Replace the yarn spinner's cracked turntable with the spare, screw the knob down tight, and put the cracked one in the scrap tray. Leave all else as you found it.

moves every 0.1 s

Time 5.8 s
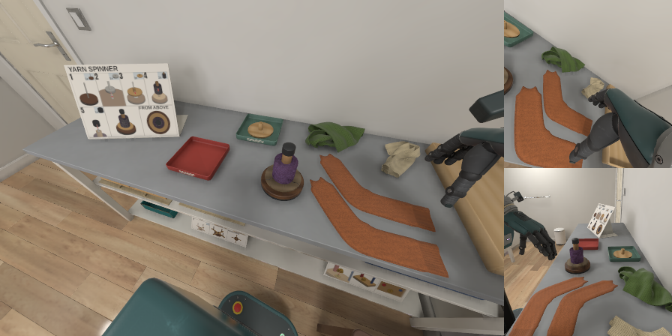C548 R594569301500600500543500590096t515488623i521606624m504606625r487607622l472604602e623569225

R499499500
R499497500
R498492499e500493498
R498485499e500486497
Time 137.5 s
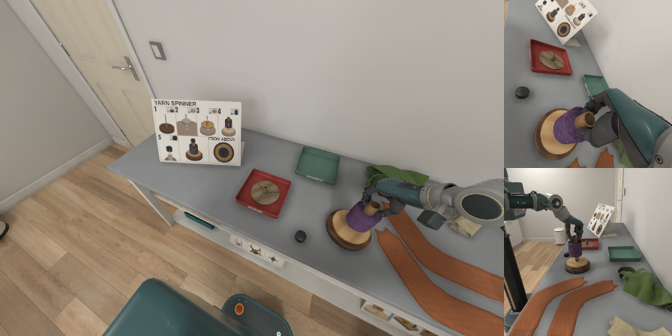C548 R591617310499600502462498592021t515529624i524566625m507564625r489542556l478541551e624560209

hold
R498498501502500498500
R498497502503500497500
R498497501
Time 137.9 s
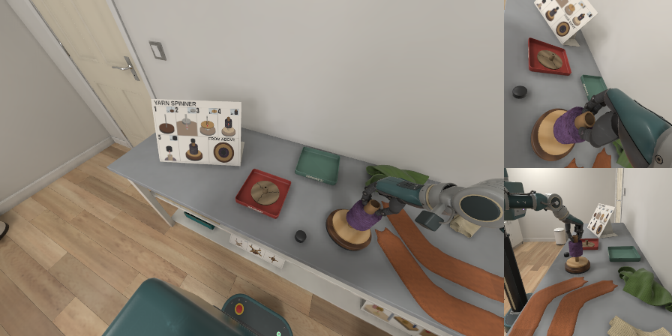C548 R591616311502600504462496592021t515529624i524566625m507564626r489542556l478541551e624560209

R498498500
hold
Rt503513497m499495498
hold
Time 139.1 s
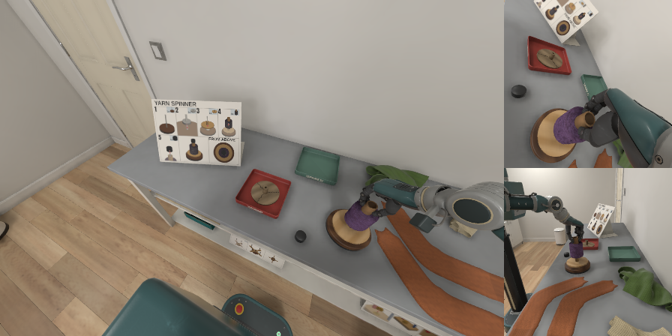C548 R591619312502600505462496592021t516529624i524566625m506563625r489542556l478541551e624560210

hold
hold
R498504499
R498506499
R498507499
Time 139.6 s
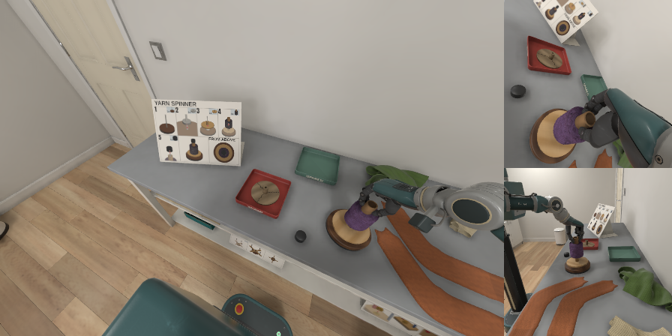C548 R591619312502600505462496592020t515529624i524565625m506563625r489542556l478541551e624560210

hold
R498506498
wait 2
R498502498
R498498498
R498495498
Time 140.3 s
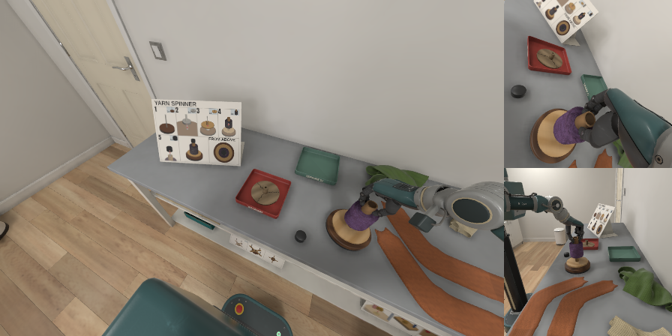C548 R591619312502600505462496592021t515529624i524565625m506563625r489542556l478541551e624560210

R498493499
hold
hold
hold
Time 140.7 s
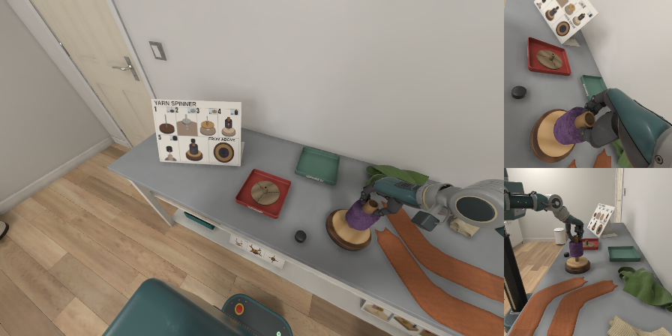C548 R591617312502600505462496592021t515529624i524565625m506564625r489542556l478541551e624559210

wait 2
R498501498
R497503497
R497505497
R498505499
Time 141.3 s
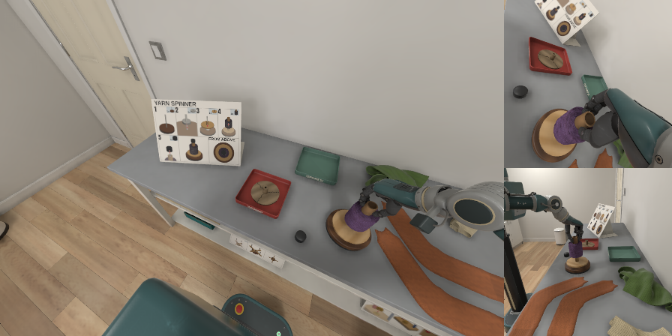C548 R590618311502600505462496592021t515529624i524565625m506564625r489542556l478541551e624560210

R499504500
hold
Rt503513497m501496498
hold
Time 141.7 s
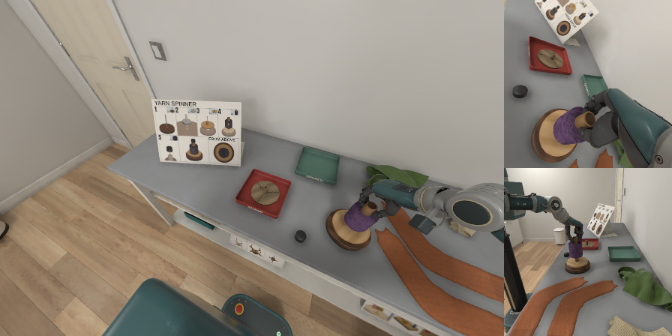C548 R591619311502600505462496592021t515528624i524565625m506563625r489542556l478541551e624560210

hold
R498504499
R498506499
hold
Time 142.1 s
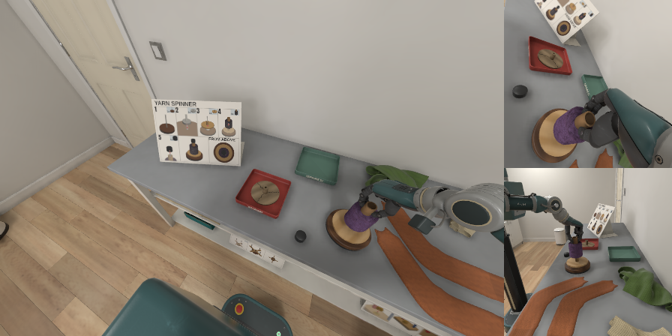C548 R590619311502600505462496592021t516528624i524565625m507563624r489542556l478541551e624560210

R499506499
R499506499
hold
hold
R498502499
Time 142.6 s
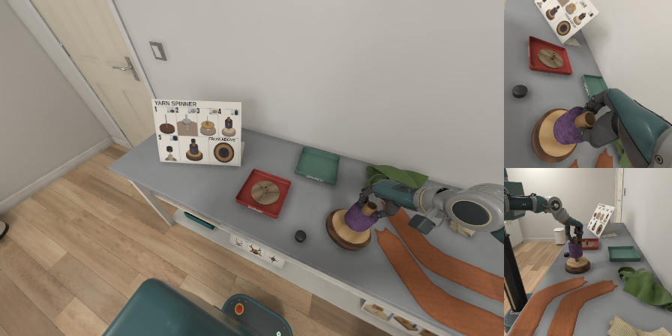C548 R591619311502600505462496592021t516528624i524565625m507563624r489542556l478541551e624560210

R498499499
R499497499
R499494499
hold
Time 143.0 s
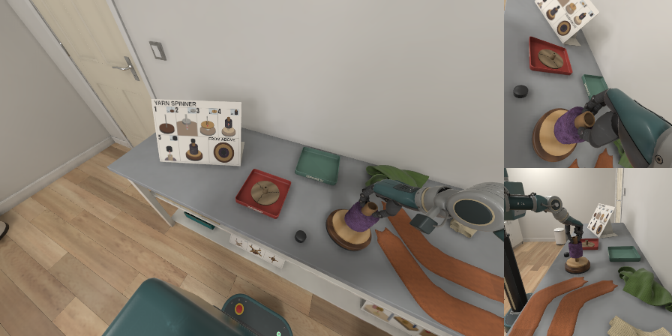C548 R590618311502600504462497592021t516528624i524565625m507563625r489542556l478541551e624560209

hold
hold
Rt500513496
hold
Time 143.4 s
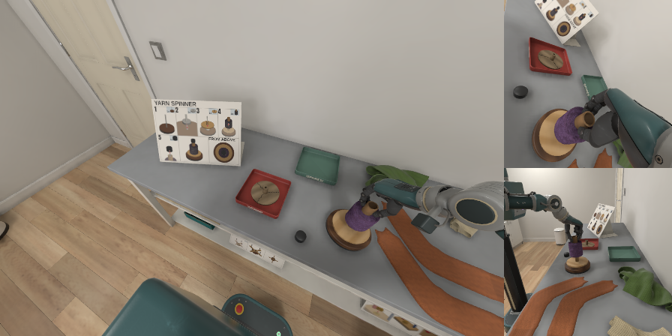C548 R590617311502600505462496592021t516528624i524565625m507563625r489542556l478541551e624560209

hold
R501497500499500501500
R503495501498500503500
hold
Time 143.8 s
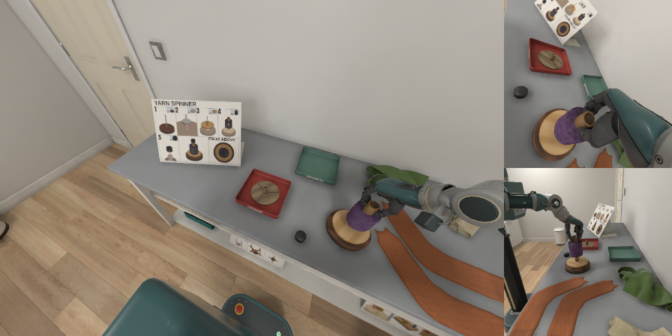C548 R591617311500600503462497592021t515528624i524565625m507564625r489542556l478541551e624560209

R500498501
hold
hold
R498499499
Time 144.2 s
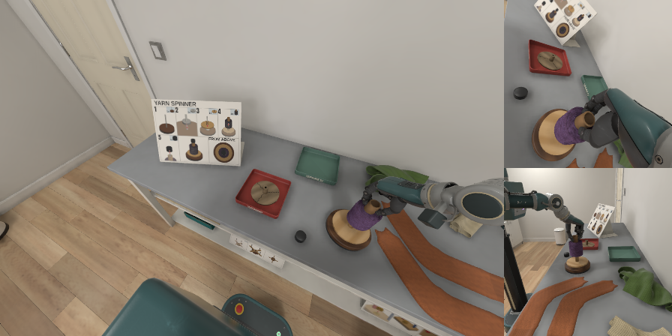C548 R592616311499600503462497592021t515528624i524565625m507564625r489542556l478541551e624560210

hold
hold
hold
R498503499
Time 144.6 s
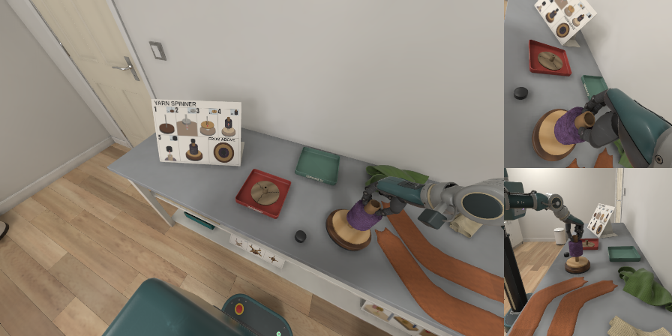C548 R592616311499600503462497592021t515528624i524565625m507564625r489542556l478541551e624560210

R497506499
R497508499
R498506500
R499504500
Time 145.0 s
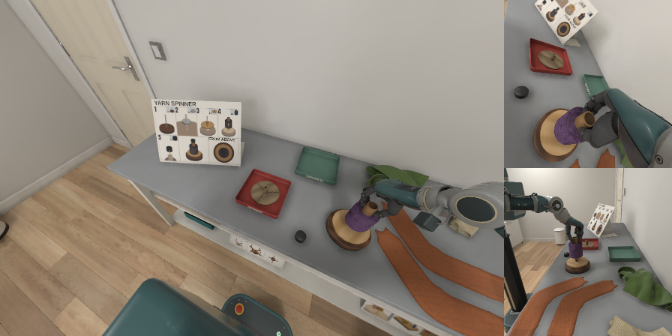C548 R591619311499600503462497592021t515528624i524565625m507564625r489542556l478541551e624560210

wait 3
R498502499
hold
hold
R499504499t502513497m499497499
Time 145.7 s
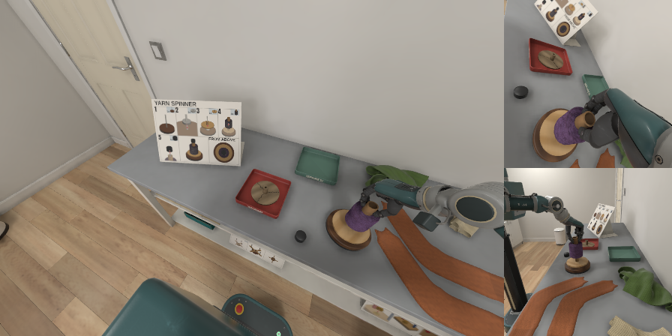C548 R591619311499600503462497592021t515528624i524565625m507563624r489542556l478541551e624560210

R499507499
hold
R498506499499500500500
hold
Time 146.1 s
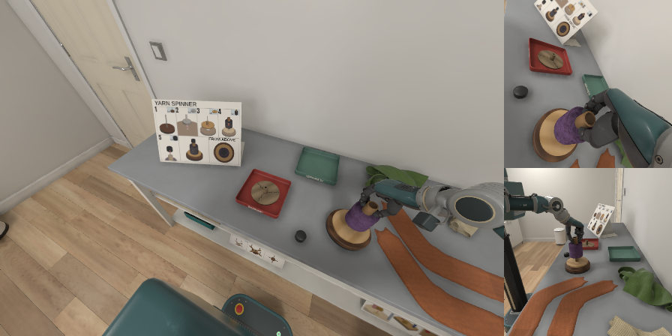C548 R592619312499600503462496592021t515528624i524565625m506563624r489542556l478541551e624561211

hold
hold
R498502499
R498499499
R498496499
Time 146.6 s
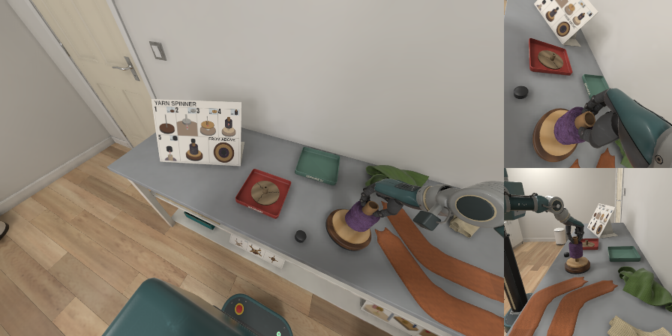C548 R591619311499600503462497592021t515528624i524565625m506564624r489542556l478541551e624560210

R498493499
hold
hold
R498499499
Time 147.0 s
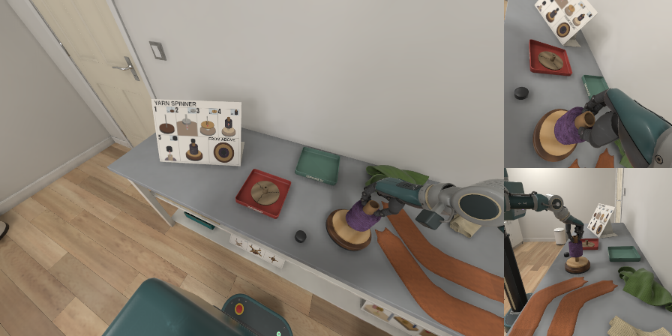C548 R591617311499600503462497592021t515529624i524566625m506564625r489542556l478541551e624560210

hold
hold
R497500500
R496502501
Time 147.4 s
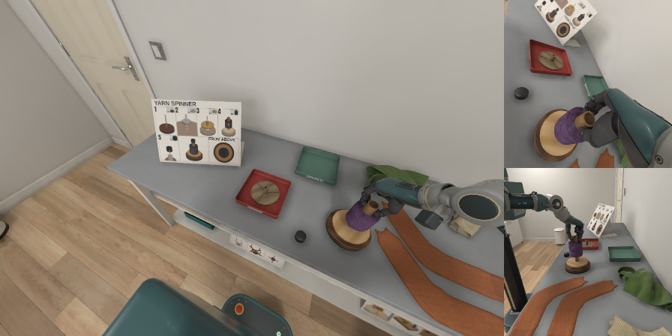C548 R591617311499600503462497592021t515529624i524566625m506564625r489542556l478541551e624560210

R496505501
R498506500
R498504499
hold
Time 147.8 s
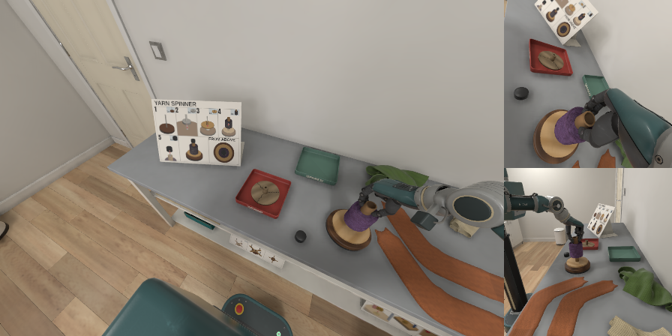C548 R590619312499600503462497592021t516529624i524566625m506564625r489542556l478541551e624561211

R499502499
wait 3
R499504499e501498501
R499506499
R499506499
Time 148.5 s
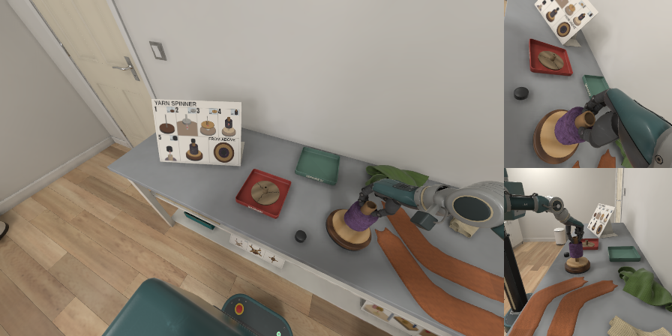C548 R590619312499600503462497592021t516529624i524566625m506563624r489542556l478541551e624560211

R499506499
hold
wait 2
R500499499
R500493499
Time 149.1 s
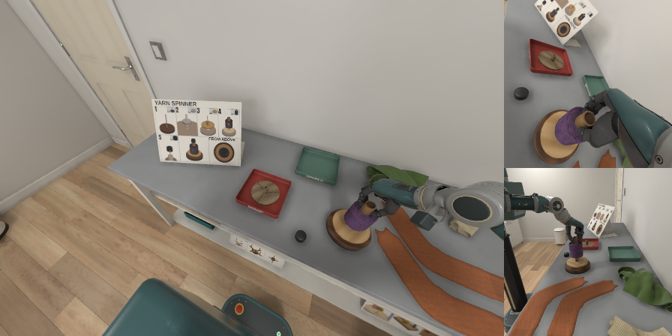C548 R590619312499600503462497592020t516529624i524566625m506563624r489542556l478541551e624560211

R499493499
hold
Rt500513497i498491497m501497500
hold
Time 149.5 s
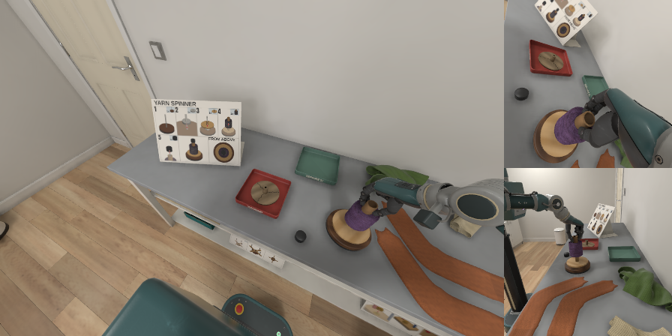C548 R590617311499600503462497592021t516529624i524566625m506564625r489542556l478541551e624559210

hold
hold
R500500500
R501502500
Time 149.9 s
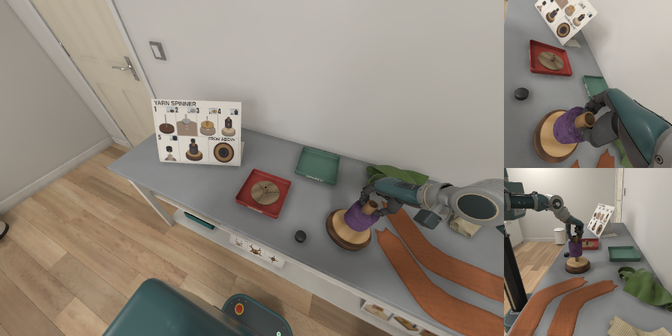C548 R590617311499600503462497592021t515528624i523565625m507564626r489542556l478541551e624559210

R501504500
R499506499
hold
hold
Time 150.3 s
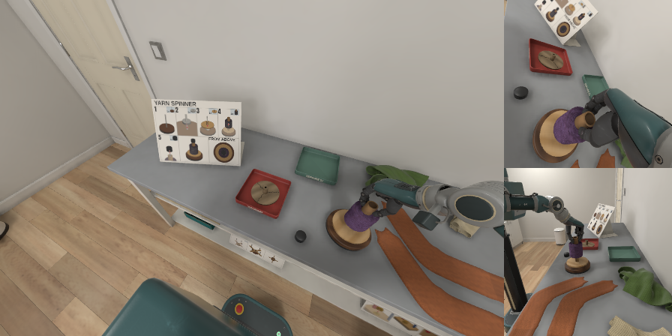C548 R591619312499600503462497592021t515528624i523565625m507564625r489542556l478541551e624560211

hold
hold
R499502500
hold
hold
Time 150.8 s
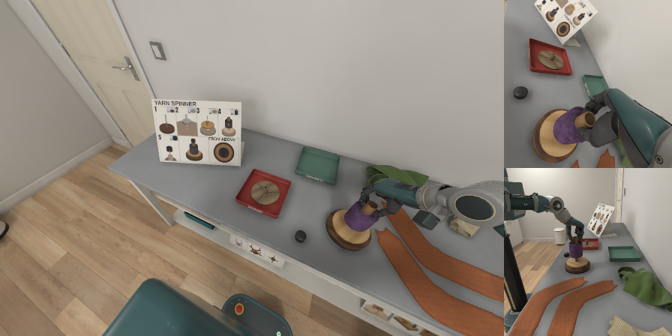C548 R591619312499600503462497592021t515528624i523565625m507564625r489542556l478541551e624560211

hold
R499505499
R499507499t502513497i499492498
R498507499
hold
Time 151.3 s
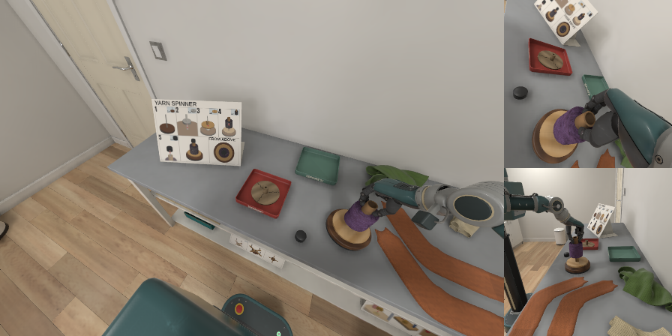C548 R591619312499600503462496592021t515528624i523565625m507563625r489542556l478541551e624560211

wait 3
R499503499
R499499499
R499496499
R499494499
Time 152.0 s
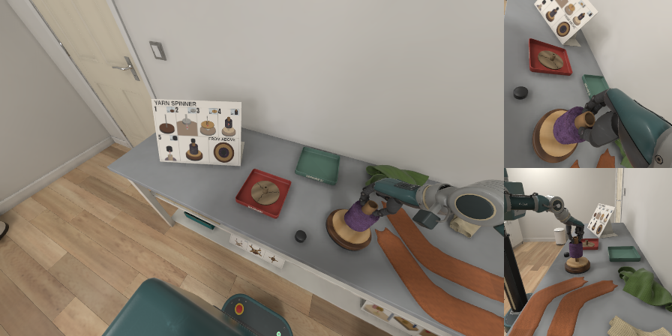C548 R591618312499600502462497592021t515529624i523566625m507564626r489542556l478541551e624560211

Rt502513496m499496498
R498496499
hold
hold
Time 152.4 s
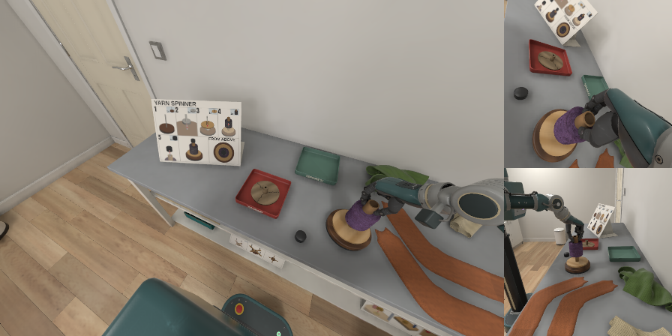C548 R591617311499600503462497592021t516529624i523566625m506564625r489542556l478541551e624560210

hold
R498497499501500498500
R498494498502500497500
R498495499502500497500
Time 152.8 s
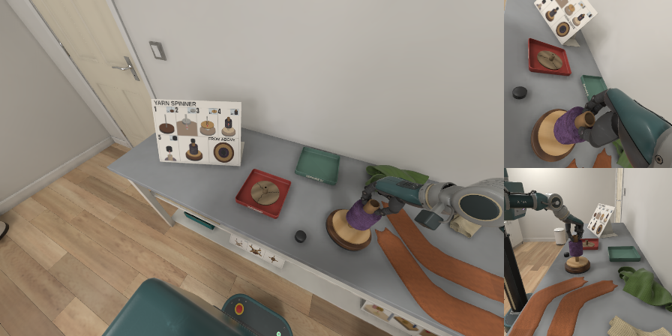C548 R591616311501600504462497592021t516529624i523566625m506564625r489542556l478541551e624559210

R499497499
hold
hold
hold
R499503500500500501500
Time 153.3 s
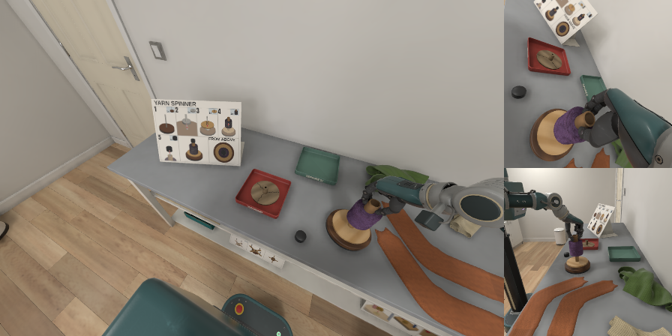C548 R591616311502600505462497592021t516529624i523566625m506564625r489542556l478541551e624559209

R500507500500500502500
R500509500
R499508499
hold
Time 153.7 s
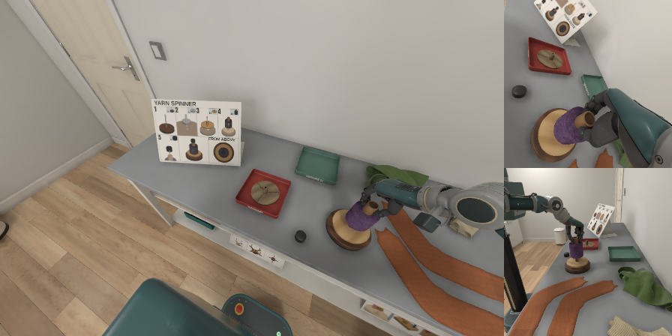C548 R592619311500600505462496592021t516529624i523566625m506564625r489542556l478541551e624560209

R498502499t500512497
hold
hold
hold
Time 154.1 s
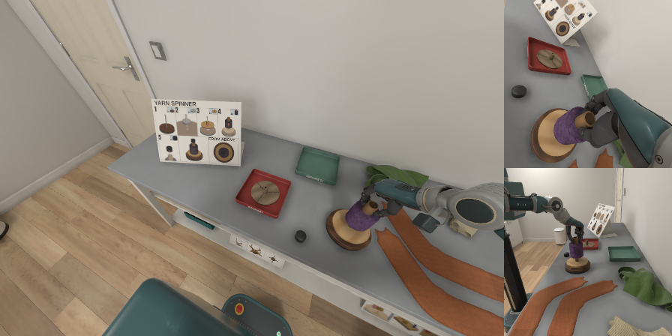C548 R592619312500600505462495592021t515529624i523566625m506564625r489542556l478541551e624560210

R499504499
R499506499
R499506499
hold
R498506499
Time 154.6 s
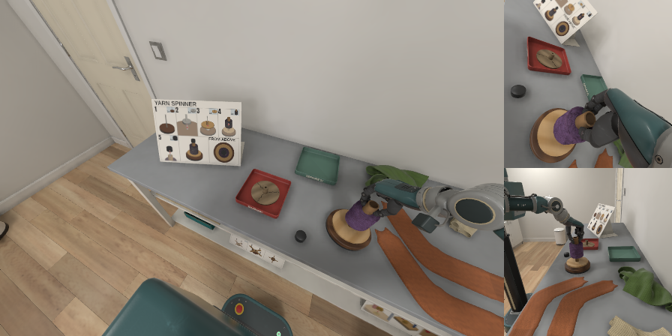C548 R592619312500600505462495592020t514529624i523565625m506563625r489542556l478541551e624561210

hold
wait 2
R498502499
R498499499
R498496499
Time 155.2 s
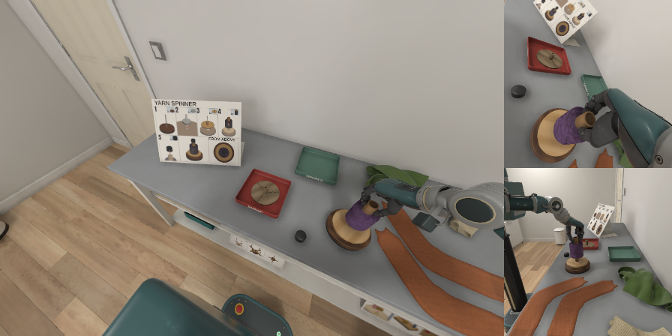C548 R592619312500600505462496592021t514529624i523565625m506563625r489542556l478541551e624560210

R498493499
Rt502513497
hold
hold
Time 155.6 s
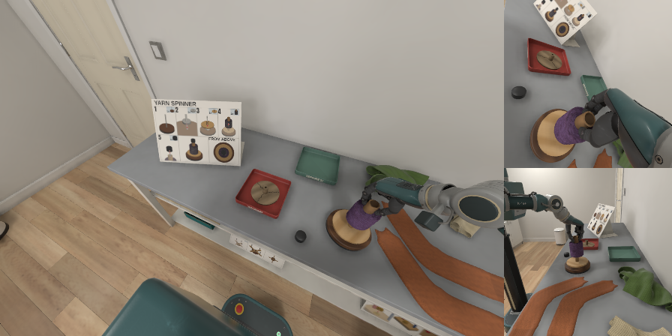C548 R592617312500600505462496592021t515529624i523566625m506564625r489542556l478541551e624560209

hold
hold
R496497498
R494496496
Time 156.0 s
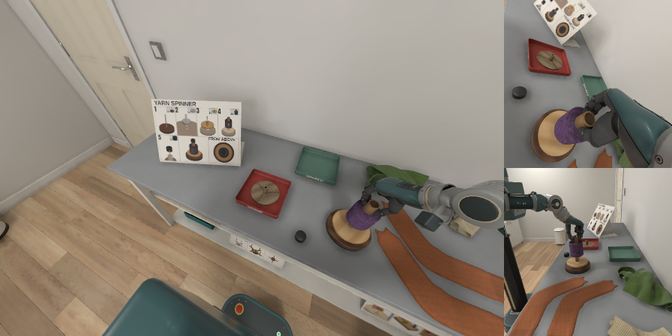C548 R591617311500600505462496592021t515529624i523566625m506564625r489542556l478541551e624560209

R494496497
hold
hold
hold
hold
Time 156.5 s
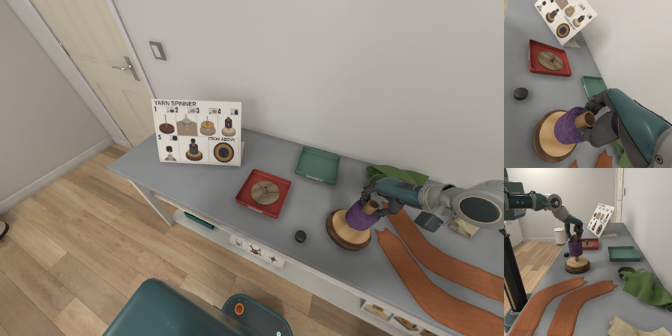C548 R590616311500600505462496592021t515529624i523566625m506564625r489542556l478541551e624560209

R499503500
R499506500
R499508500e501499501
R498507499
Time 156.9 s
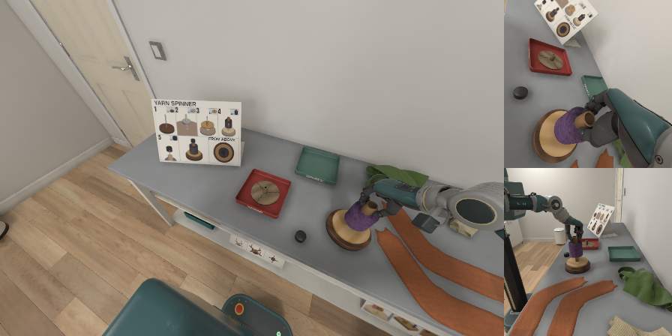C548 R590619311500600504462496592021t515529624i523566625m506564625r489542556l478541551e624560209

hold
hold
hold
hold
hold
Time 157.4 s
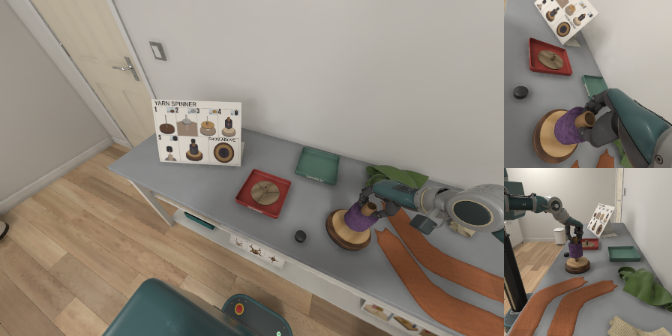C548 R590619311500600505462496592021t515529624i523566625m506563625r489542556l478541551e624560210

R499504499
R499507499
hold
hold
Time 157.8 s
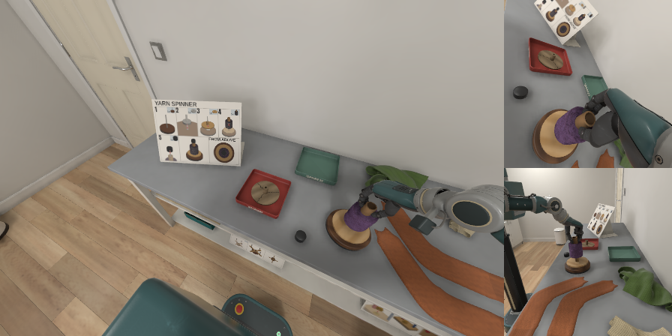C548 R591619311500600505462495592020t515529624i523565625m506563624r489542556l478541551e624560210

hold
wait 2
R499502499
R499499499
R499496499
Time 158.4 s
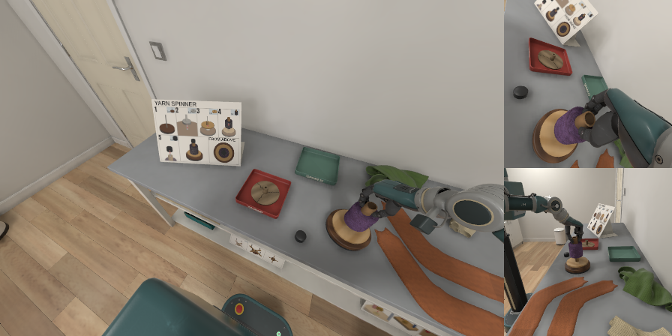C548 R591619311500600505462496592021t515529624i523566625m506563625r489542556l478541551e624560210

R498494498
R498494498
R498496499
hold
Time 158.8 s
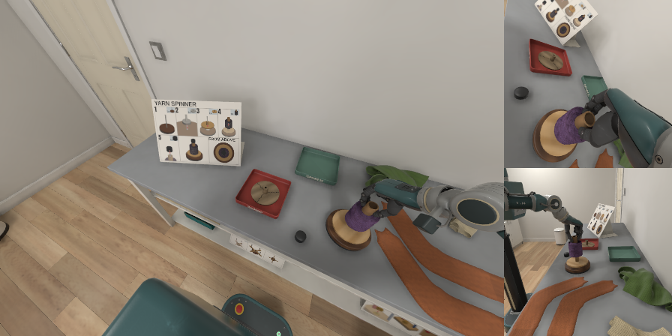C548 R590618311500600505462496592021t515529624i523566625m506564625r489542556l478541551e624560209

hold
hold
hold
R500500501499500501500
R501500503499500502500
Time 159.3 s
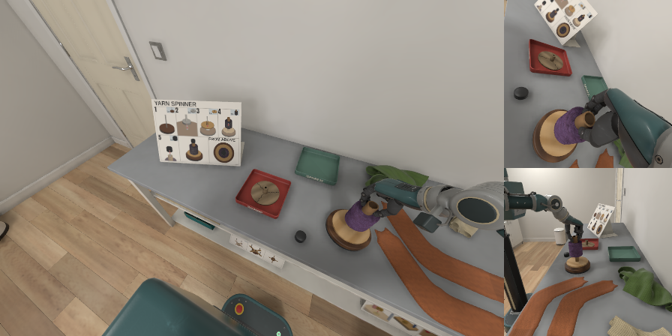C548 R591618311499600504462496592021t515529624i523566625m506564625r489542556l478541551e624560209

hold
hold
hold
hold
hold
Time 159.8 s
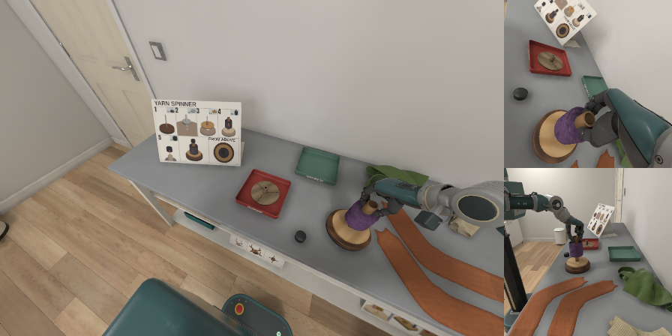C548 R591618311498600504462496592021t515529624i523566625m506564625r489542556l478541551e624560210

R499501499
hold
R499501499
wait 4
R498501499
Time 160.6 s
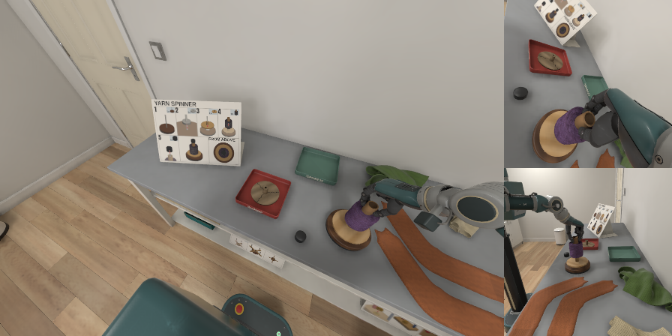C548 R591618311498600504462496592021t515529624i523566625m506564625r489542556l478541551e624560210

R498504499
R498505499
R498505500
hold
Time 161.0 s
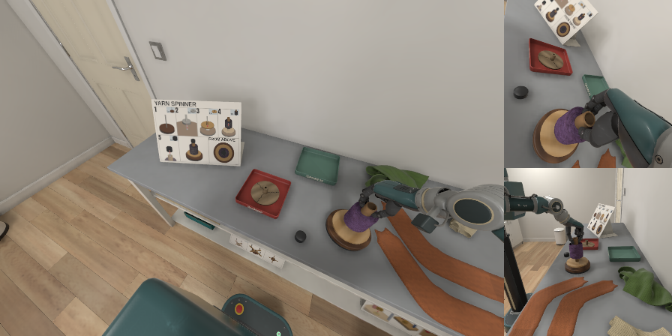C548 R591620311498600504462496592021t515529624i523566625m506564625r489542556l478541551e624561210

hold
R499499499
hold
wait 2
R498504500
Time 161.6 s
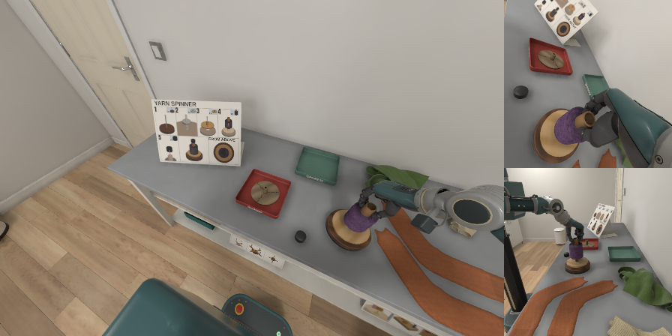C548 R591621311498600504462496592021t515529624i523566625m506564625r489542556l478541551e624561210

R498508500
R498511499
R498511499
R498511499
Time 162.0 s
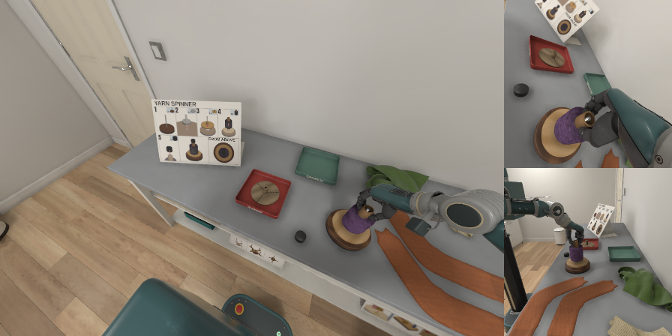C548 R591625311498600504462496592021t515529624i523566625m506564625r489542556l478541551e624562210

R498510499
hold
hold
hold
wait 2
